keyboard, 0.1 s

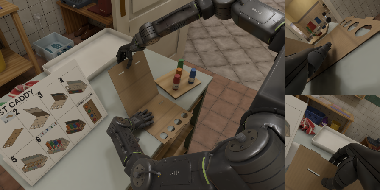R -77 630 798, -17 97 -19, -74 0 67, 38, tips 13 14 104, 18 64 105, 4 65 105, -10 65 102, -23 67 92. L 5 863 607, 16 98 15, -57 22 -79, 24, tips 46 -87 62, 23 -118 85, 4 -130 85, -17 -127 75, -34 -103 72. Base. Camera 838, 1 72 69, 100 -1 0

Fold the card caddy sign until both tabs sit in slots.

R> x8 thumb 0 2 0 index 0 -3 0 middle 0 -2 0 ring 0 -2 0 little 0 -3 0 L> x1 middle 0 -3 -4
